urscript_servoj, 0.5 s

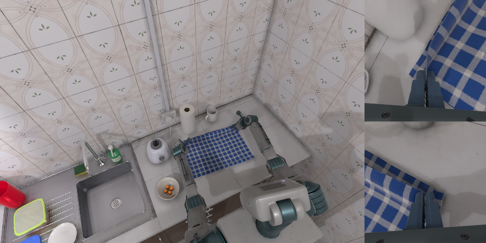R joints 37 20 55 40 -65 -42, 788 -406 903, 54 26 -80, 44 -90 0, 2. L joints 38 -14 54 13 -52 -75, 813 4 904, 60 -40 -69, -80 -36 -48, 2. Torso joints 857. Camera -10 277 2236, 60 -20 -77, -41 -91 -8
servoj([0.6543, 0.3563, 0.9645, 0.6977, -1.1381, -0.7346]) # right
rq_move(250) # right
servoj([0.6547, -0.2403, 0.9511, 0.2238, -0.9044, -1.3163]) # left
rq_move(250) # left
set_torso([0.857])

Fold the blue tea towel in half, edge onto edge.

servoj([0.6868, 0.3503, 0.8563, 0.7127, -1.0821, -0.7946]) # right
rq_move(251) # right
servoj([0.7519, -0.2445, 0.7708, 0.1411, -0.8883, -1.1997]) # left
rq_move(255) # left
